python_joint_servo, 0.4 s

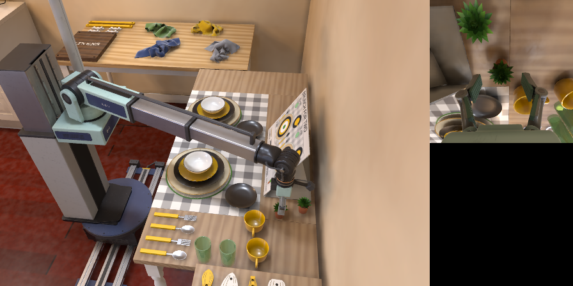R joints 22 90 250 251 0 -90 -22, 939 -362 80, 0 0 -100, -1 -100 0, 74. Torso joints 599. Camera 855 -1214 1181, -13 72 -68, 99 14 -4
arm.servo_j([0.388, 1.569, 0.250, 0.251, 0.003, -1.572, -0.377])
arm.gripper.move(0.074)
torso.move(0.599)

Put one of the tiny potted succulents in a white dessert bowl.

arm.servo_j([0.387, 1.526, 0.250, 0.250, 0.003, -1.528, -0.377])
